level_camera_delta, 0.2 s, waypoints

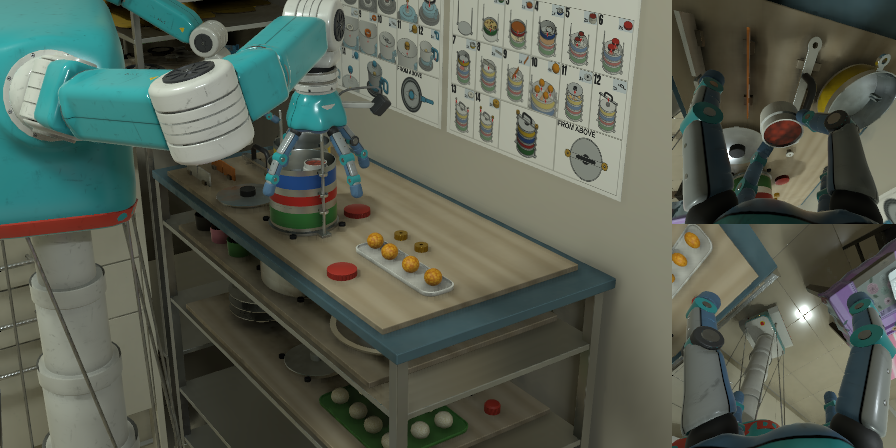R -34 461 1247, 0 100 0, -78 0 -63, 126, tips 0 -83 117, 83 0 117, 0 83 117, -83 0 117. L -224 637 2039, 27 96 -1, 6 -1 100, 40, tips 0 27 123, 80 0 119, 0 -26 123, -83 0 119. Base. Camera 750, -1 39 92, 100 2 0

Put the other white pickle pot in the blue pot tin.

R500500500i500500500m500500500r500500500 L509466477501497500485t500496499i502500499m500507498r495500496
